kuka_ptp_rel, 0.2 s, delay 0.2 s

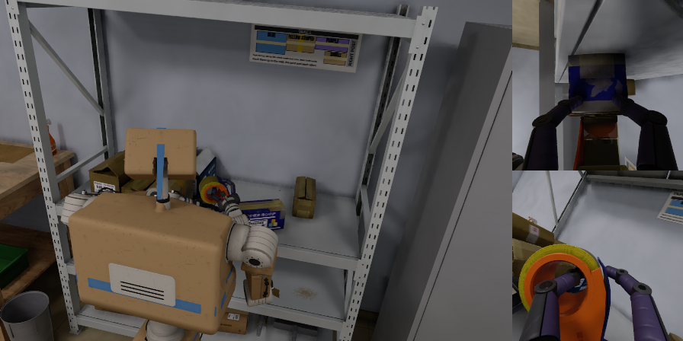R joints 20 1 -26 103 -10 -12 75, 537 -3 238, 77 59 26, 43 -77 46, 23, tips 0 -23 146, 0 16 147. L joints 62 26 -74 83 -22 -3 -28, 547 -7 81, 45 -81 -38, 87 49 0, 43, tips 0 30 146, 0 -30 146. Torso joints 489. Base. Camera -796 -418 976, 89 18 -43, 23 -97 7

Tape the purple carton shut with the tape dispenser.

R: PTP_REL {A1 -0.07, A2 -0.13, A3 -0.12, A4 0.10, A5 0.11, A6 -0.13, A7 -0.16}
R: GRIP(7.7)
L: PTP_REL {A1 -0.07, A2 0.05, A3 0.01, A4 -0.15, A5 0.16, A6 0.34, A7 -0.21}
L: GRIP(45.2)
L: SET_thumb({thumb_x 0.0, thumb_y 0.4, thumb_z 1.2})
L: SET_index({index_x 0.0, index_y 0.1, index_z 1.1})
